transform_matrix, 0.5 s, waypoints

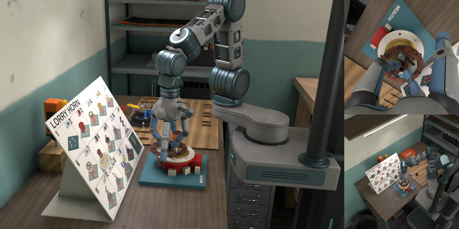R 382 134 88, 0 0 -100, 100 -2 0, 14, tips 0 -15 157, 111 0 149, 0 18 157, -111 0 149. Base. Camera 260 1147 582, 11 -93 -36, -99 -12 2
matrix: 0.021 1.000 -0.001 0.382 1.000 -0.021 0.000 0.134 -0.001 -0.001 -1.000 0.088; gripper: 0.014; thumb: 0.000 -0.015 0.157; index: 0.111 0.000 0.149; middle: 0.000 0.018 0.157; ring: -0.111 0.000 0.149
base: 0.000 0.000 0.000

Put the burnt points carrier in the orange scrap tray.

matrix: 0.021 1.000 -0.001 0.382 1.000 -0.021 0.000 0.133 0.000 -0.001 -1.000 0.105; gripper: 0.000; thumb: 0.000 -0.009 0.154; index: 0.103 0.000 0.154; middle: 0.000 0.010 0.153; ring: -0.099 0.000 0.155
